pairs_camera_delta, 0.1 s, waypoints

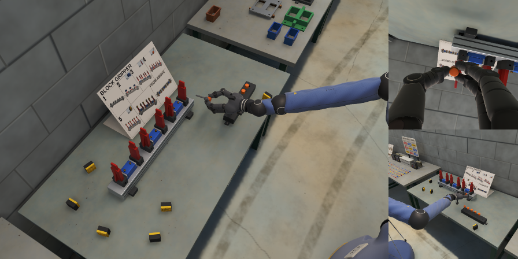R 78 -149 1595, -79 -20 58, -48 79 -38, 9, tips 0 -18 176, 15 14 178, -15 14 177. Base. Camera 1379, 0 -57 -82

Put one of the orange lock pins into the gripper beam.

position x=-19 y=+36 z=+27 rotation rx=-2.8 ry=-7.5 rz=+6.1 grip=-9 thumb thumb_x=+0 thumb_y=+10 thumb_z=-4 index index_x=+0 index_y=-8 index_z=-4 middle middle_x=+0 middle_y=-8 middle_z=-3 | base forward=+0 left=+0 turn_left=+0.0
